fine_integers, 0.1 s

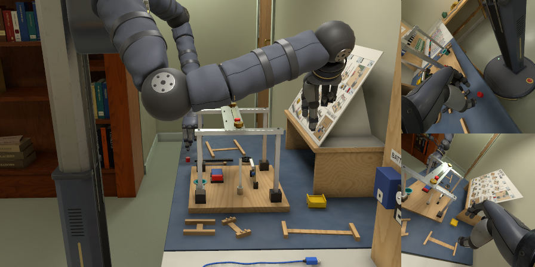R 509 -271 1123, 3 14 -99, 17 97 14, 56, tips 15 11 125, 24 82 126, 7 82 125, -10 40 66, -21 39 59. L 221 241 887, 0 0 -100, 12 99 0, 18, tips 15 -24 125, 15 -70 126, 6 -44 74, -10 -41 66, -21 -39 59. Base. Camera 251 -1112 1362, 1 95 -30, 100 -2 -2
50857,-27103,112323,2725,31061,2200,5627,1456,1116,12457,2400,8241,12560,664,8243,12526,-981,4021,6615,-2114,3885,5940,22141,24060,88700,1919,31355,76,1850,1524,-2352,12474,1544,-7021,12587,611,-4383,7433,-1000,-4071,6612,-2136,-3941,5938,0,0,0

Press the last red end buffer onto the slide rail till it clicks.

50857,-27124,112315,2725,31060,2199,5660,1471,1166,12455,2396,8219,12560,660,8211,12530,-982,4024,6628,-2088,3919,5877,21665,24286,86790,1904,31344,74,1850,1536,-2343,12476,1550,-7013,12584,606,-4395,7456,-1000,-4072,6626,-2123,-3941,5942,-4,-6,0
